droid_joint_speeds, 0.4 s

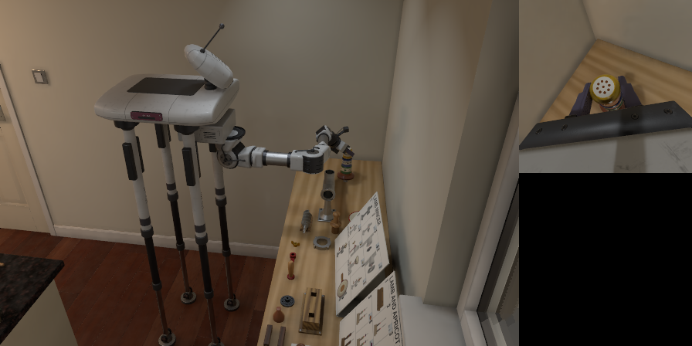R joints 10 92 -96 104 -133 57 67, 739 441 145, 55 50 -67, 67 -74 0, 46. Torso joints 662. Base. Camera 760 -1635 1235, -20 84 -51, 98 22 -3

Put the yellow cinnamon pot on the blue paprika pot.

[0.00, 0.00, 0.00, 0.00, 0.00, 0.00, 0.00, 0.44, 0.000, 0.000, 0.000, 0.000]
